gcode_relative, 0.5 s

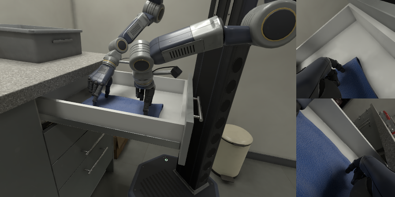R 337 -188 779, 17 -9 -98, 73 68 6, 54, tips 15 -3 123, 15 89 126, 6 44 74, -10 41 66, -21 39 60. L 198 -38 779, 3 3 -100, 64 76 4, 56, tips 15 1 123, 15 -96 124, 6 -44 74, -10 -40 66, -22 -39 60. Camera 495 419 1067, -49 -77 -41, -85 52 7

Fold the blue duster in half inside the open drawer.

T1 G91 G1 X6.3 Y5.1 Z-0.8 A0.0 B0.0 C0.0 S0.0
T1 M100 (thumb) 0.5 32.4 -4.2
T1 M100 (index) 2.3 -29.4 -4.9
T1 M100 (middle) 0.0 0.1 -4.4
T1 M100 (ring) 0.1 -0.1 -4.8
T1 M100 (little) 1.0 1.0 -3.8
T2 G91 G1 X3.7 Y5.3 Z-0.3 A0.0 B0.0 C0.0 S0.0
T2 M100 (thumb) 1.7 -38.0 -7.7
T2 M100 (index) 2.7 37.5 -8.5
T2 M100 (middle) 0.0 -0.2 -5.2
T2 M100 (ring) 0.0 0.0 -4.2
T2 M100 (little) 0.9 0.0 -3.4
